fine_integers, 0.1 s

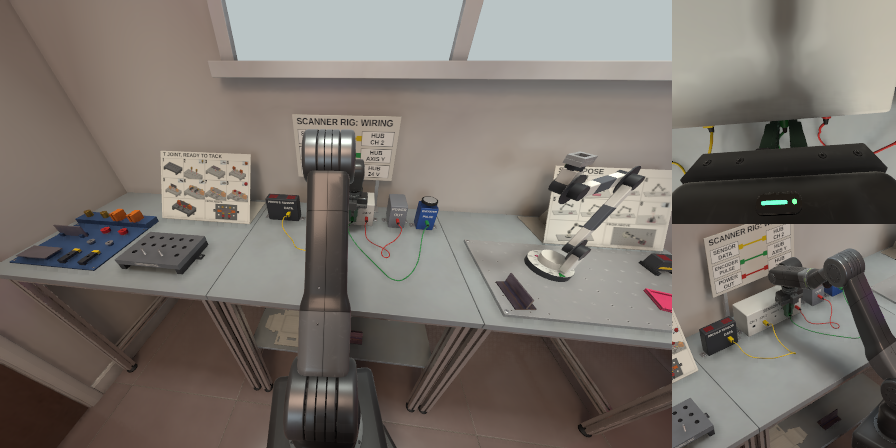R 681 -152 55, 11 -3 -99, -21 -98 0, 12. Base. Head -6 36. Camera -84 -9 589, 80 -8 -59, -10 -100 0
68117,-15244,5491,31036,-3298,1819,1235,0,0,0,-978,6297

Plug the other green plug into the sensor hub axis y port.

69426,-15469,5455,31014,-3276,2073,649,0,0,0,-982,6298
